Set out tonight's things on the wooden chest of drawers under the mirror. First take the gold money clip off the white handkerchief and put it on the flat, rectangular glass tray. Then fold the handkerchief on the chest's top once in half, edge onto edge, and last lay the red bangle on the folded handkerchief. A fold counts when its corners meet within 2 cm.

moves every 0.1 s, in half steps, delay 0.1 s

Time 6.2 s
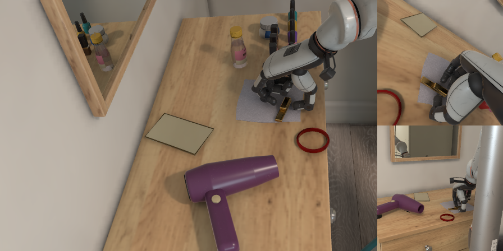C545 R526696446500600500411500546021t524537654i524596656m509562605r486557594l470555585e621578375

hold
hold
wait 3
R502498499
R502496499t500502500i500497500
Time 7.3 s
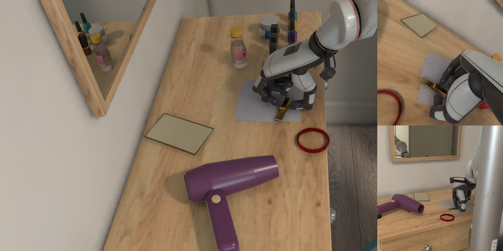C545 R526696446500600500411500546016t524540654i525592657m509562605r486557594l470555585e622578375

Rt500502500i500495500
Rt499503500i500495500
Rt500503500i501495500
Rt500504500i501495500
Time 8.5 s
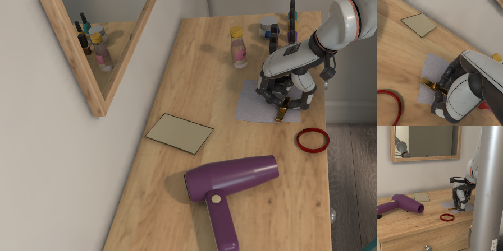C545 R526696446500600500411500546003t525547654i526580656m509562601r486557590l470555582e622578375

Rm500500496r500501496
Rm500500496r500501496l500501497
R502496499m500500496r500501496l500501497
R502482499m500500496r500501496l500501497
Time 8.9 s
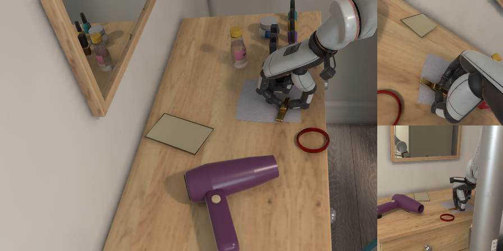C545 R526696446500600500411500546003t524547655i526580657m509562596r486557585l470557577e622578375

R497464500t501508497m500501496r500501497l500501497
R478446497
R461444492500496500500m500502498r499502498l500501498
R459464494500484500500
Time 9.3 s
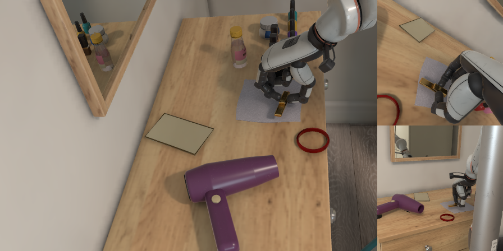C545 R524689446500600500411500546003t524547655i526580657m509563591r486558581l469558574e624578373

R461486495499470498500
R448498492499464498500m500500499r500502499
R429500490498462501500
R421502491500464503500
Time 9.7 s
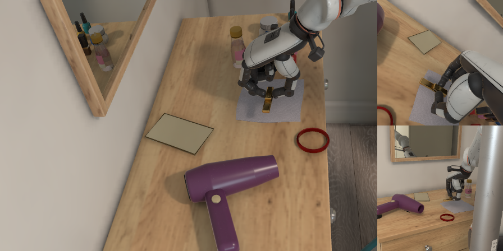C545 R514684444501600500404501528004t524547655i526580657m509564589r486560580l469559572e618579378

R421500491500464503500
R422498488498464501500
R422500488497464502500
R419500487498462504500
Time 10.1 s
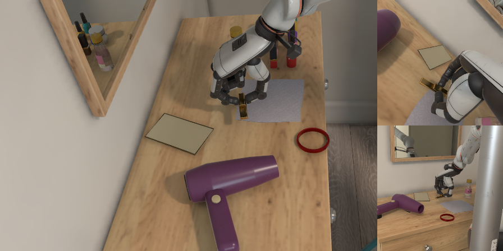C545 R497684442502600501400502501004t524547655i526580657m509564589r486561579l469559572e605581388

R419500490498462504500
R420498489500464503500
R422500488500464503500
R422500488498464504500
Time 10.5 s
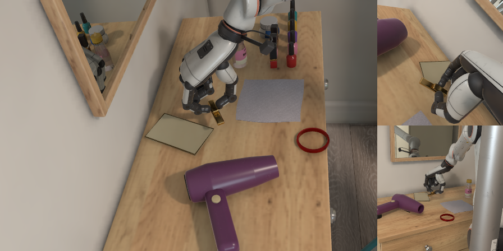C545 R479684439502600501404502473004t524547655i526580657m509564589r486561579l469559572e590588397

R423500489497464502500
R441498493500464503500
R458502495500466503500
R459514494500478503500
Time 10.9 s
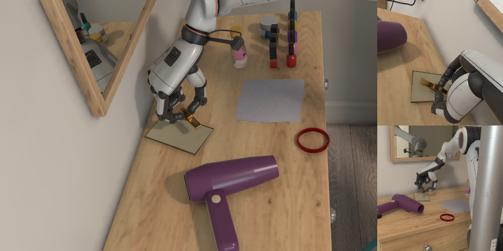C545 R463684437501600500415501447004t524547655i526580657m509564589r486561579l469559572e574599405

R457532493498490501500
R471536495
R489532499
R500516500
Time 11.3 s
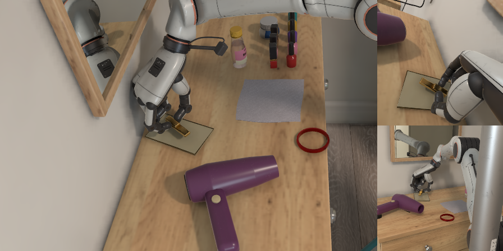C545 R454690435501600500422501438004t524547655i526580657m509564589r486561579l469559572e565609408

hold
R502496499
hold
hold
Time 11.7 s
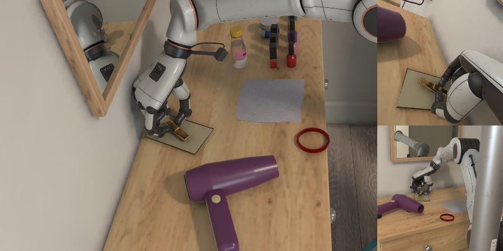C545 R454692435500600500421500438004t524547655i526580657m509564589r486561579l469559572e565609408

hold
hold
R504496499
hold
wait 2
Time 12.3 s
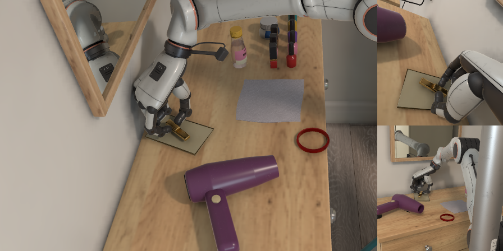C545 R454692435500600500421500438004t524547655i526580657m509564589r486561579l469559572e565609408

R502500499
R502504499
R502508499
R502508499
R502508499
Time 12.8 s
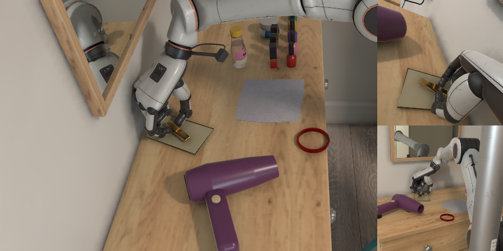C545 R454693435500600500421500438004t524547655i526580657m509564589r486561579l469559572e565609408

R502508499
R502510499
R502498499
hold
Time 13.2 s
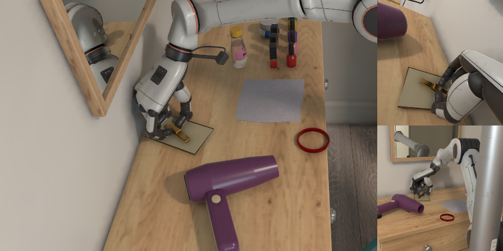C545 R454695435500600500421500438004t524547655i526580657m509564589r486561579l469559572e564609409

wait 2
R503498500
hold
Rt501505498i501496498
Rt500501500i500499500
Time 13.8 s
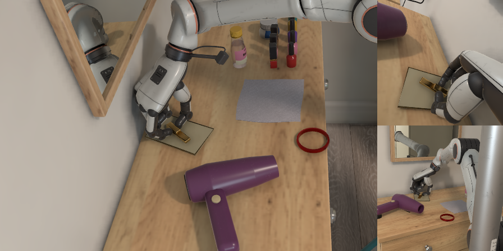C545 R454695435500600500421500438004t524547655i526580657m509564589r486561579l469559572e564609409

Rt500499500i500501500
Rt500498500i500502500
Rt500497500i500502500
Rt500497500i499503500
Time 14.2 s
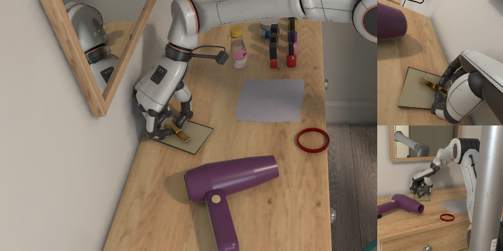C545 R454695435500600500421500438006t524545655i526582657m509564589r486561579l469559572e564609409

Rt500493500i499510500m500499505r500499502l500499502
Rt500495500m500498510r500499506l501497508
Rt500499500m500497511r500498505l500499506
Rm500500509r500497508l501499503
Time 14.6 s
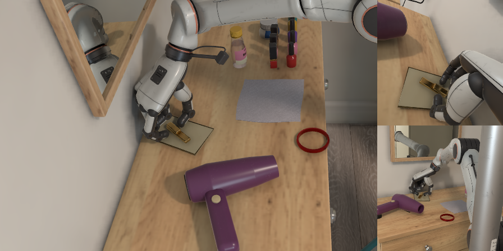C545 R454695435500600500421500438016t524539655i525591657m509562597r486560584l469557577e564609409

Rm500501506r500499505l501498504
Rm500501504r499501505
Rr500500503l501499504
Rr500500503
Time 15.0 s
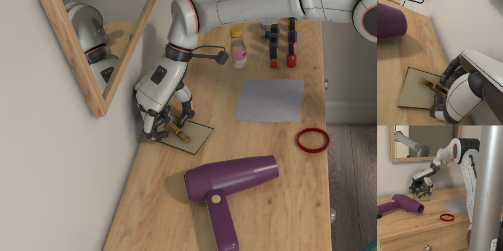C545 R454695435500600500421500438015t524541655i525592657m509562604r486558590l470555582e564609409

Rr500499502l500501502
Rr500499502
hold
R502490499t500496500i499505499
R502476499t500493500i499508499
R511458501
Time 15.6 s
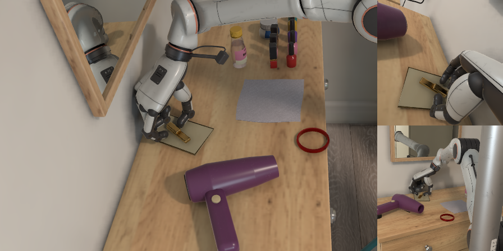C545 R454694435500600500421500438016t524540655i525593657m509562605r486557594l469556585e565609408

R528444506t499496500
R543448512500506500500
R555468515500516500500
R569492520499524498500
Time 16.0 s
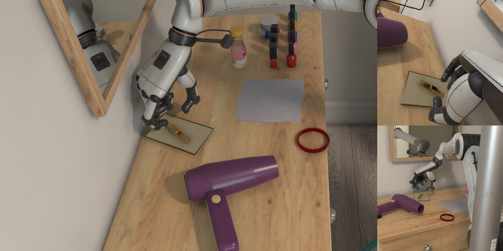C545 R459684437500600500420500440026t523533655i524600656m509562605r486557594l469556585e570604407

R584500523499526498500
R595502527500526500500
R601502528500526500500
R598502527500524497500
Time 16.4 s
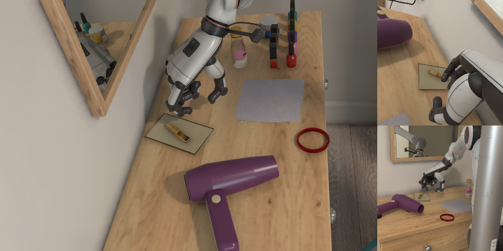C545 R477683442499600500410499456026t523533655i524600656m509562605r486557594l469556585e585592402

R599502529500524497500
R598502527500524497500
R601504528500526497500
R595504527500524497500
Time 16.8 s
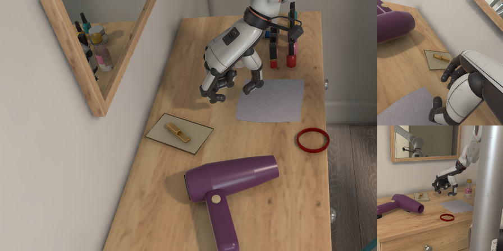C545 R498684449499600499403499474026t523533655i524600656m509562605r486557594l469556585e599584396

R581502523500520497500
R565502518500516497500
R545500513500512497500
R526498507500506497500
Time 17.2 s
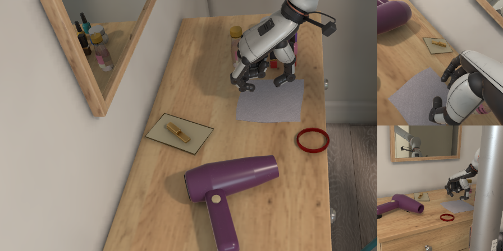C545 R514685454499600500401499489026t523533655i524600656m509562605r486557594l469556585e610581390

R511500504
hold
hold
hold
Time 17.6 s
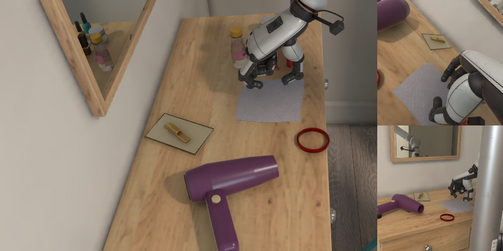C545 R519685455500600499400500493026t523533655i524600656m509562605r486557594l469556585e611580389

R502508499
R502522499
R499534498500502500500
R499538498
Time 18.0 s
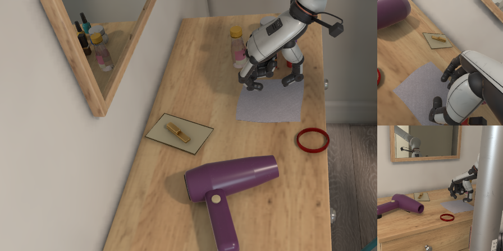C545 R519688455500600500400500493026t523533655i524600656m509562605r486557594l469556585e610581389

R500532497
R502522499
R502510499
hold
